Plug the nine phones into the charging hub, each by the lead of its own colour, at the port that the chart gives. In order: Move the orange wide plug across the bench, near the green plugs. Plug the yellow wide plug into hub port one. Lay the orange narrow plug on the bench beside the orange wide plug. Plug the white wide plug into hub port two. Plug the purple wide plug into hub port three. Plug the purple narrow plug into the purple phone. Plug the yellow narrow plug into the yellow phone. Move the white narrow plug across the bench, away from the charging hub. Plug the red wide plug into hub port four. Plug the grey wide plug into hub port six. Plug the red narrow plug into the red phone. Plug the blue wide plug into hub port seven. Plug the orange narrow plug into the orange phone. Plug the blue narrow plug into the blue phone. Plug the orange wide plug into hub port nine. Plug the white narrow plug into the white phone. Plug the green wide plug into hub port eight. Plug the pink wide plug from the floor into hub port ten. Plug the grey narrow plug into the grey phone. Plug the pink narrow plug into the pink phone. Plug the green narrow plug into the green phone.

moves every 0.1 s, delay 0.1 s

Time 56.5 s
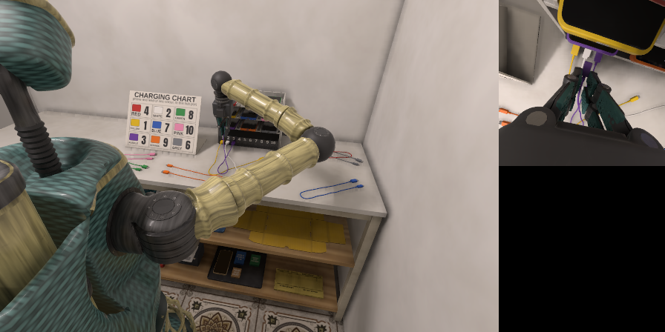C533 R474630529502599512598501482011e557599440

R499500502
R499500504
R499501506
R500500505
R501500505
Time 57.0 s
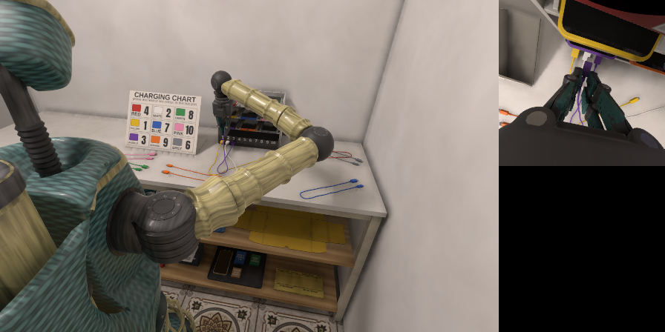C533 R474631531502599512598501482011e556599441

R501499505
R500499505
R500499505501500499500
R501499505
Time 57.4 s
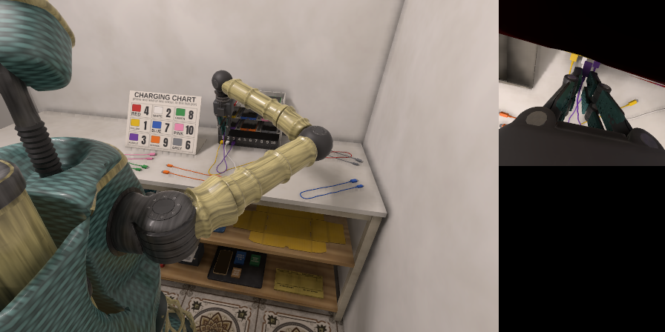C533 R474631533502599511598500482011e555599442

R501500507
R502501508
R502500508501500500500
R500500500500500500500
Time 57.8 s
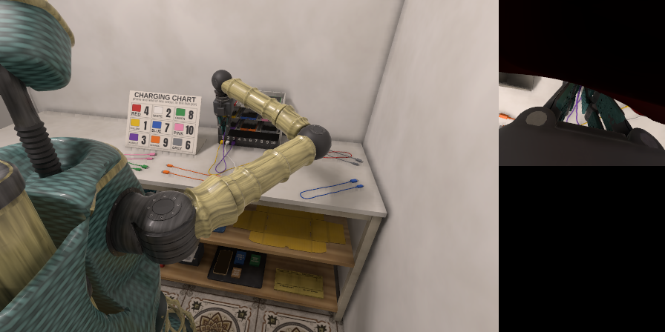C533 R474631534502599511598500482011e554599443

hold
hold
R500500500501500500500
hold
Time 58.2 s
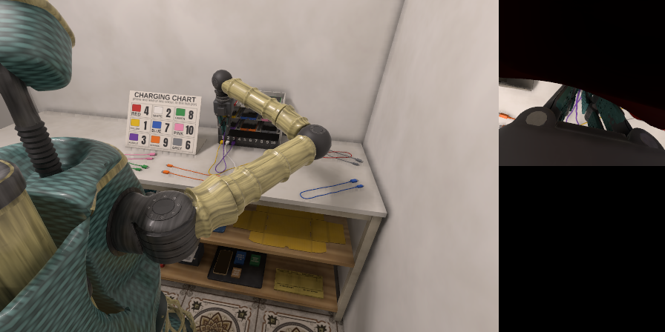C533 R474631534502599511598500482011e554599443

hold
R501500501501500500514
R502500500500500500506
R501497499
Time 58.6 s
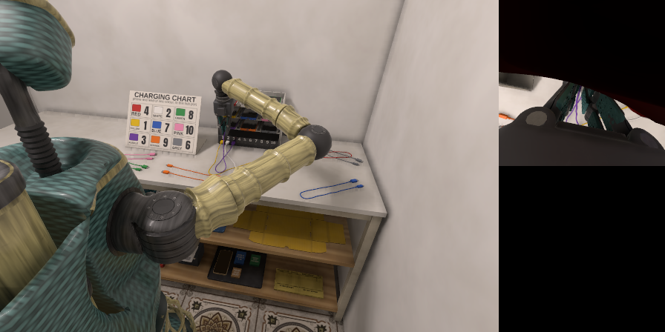C533 R475631535502599512598500482020e555599442

R499492498
R499487496
R499484493
R502485486500502500500
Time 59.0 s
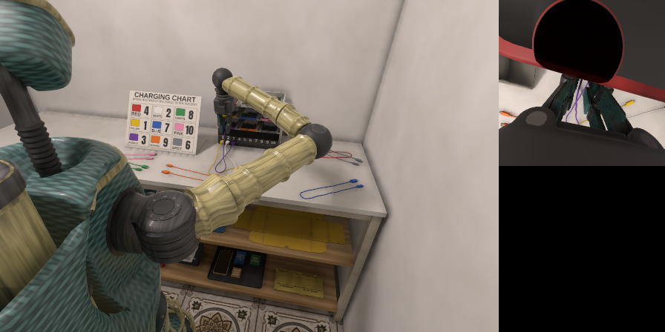C533 R475627533502599512598500482018e555596442

R506488479500504500531
R514494472499508500500e516502482
R523500469498513500500e522496473
R532506469497518501500e525488465
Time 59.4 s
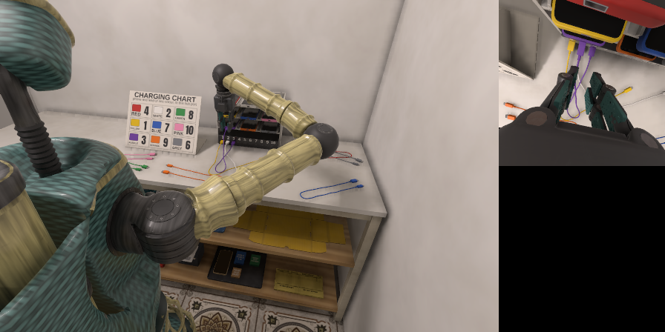C533 R479623523503599511596500473046e562595433

R536510471496522501500e525497465
R539516476496524502500e523508467
R541521483496525502500
R541524490497523502500
